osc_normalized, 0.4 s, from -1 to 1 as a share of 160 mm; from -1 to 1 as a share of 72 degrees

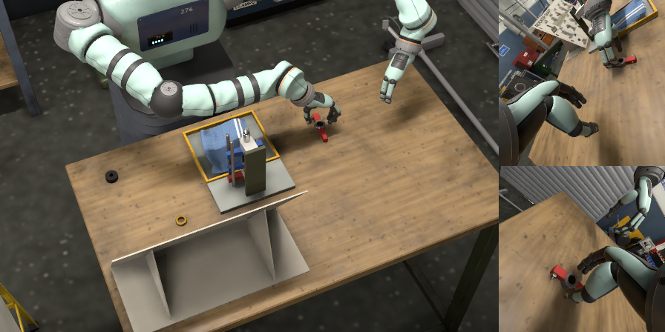R 394 283 38, 0 0 -100, 26 97 0, 40, tips 13 13 104, 18 65 106, 4 66 105. L 433 460 103, 0 0 -100, -64 77 0, 40, tips 13 -13 104, 18 -65 105, 3 -66 105. Base. Camera 1533 -394 1549, -56 24 -79, 40 92 -1

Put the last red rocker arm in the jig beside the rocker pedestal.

[-0.005, -0.006, -0.149, 0.000, 0.000, -0.009, -0.01, 0.000, 0.000, 0.000, 0.000, 0.000, 0.000, 0.000, 0.000, 0.000, 0.000, 0.000, 0.000, 0.000, 0.000, 0.000, 0.00, 0.000, 0.000, 0.000, 0.000, 0.000, 0.000, 0.000, 0.000, 0.000, 0.000, 0.000, 0.000]
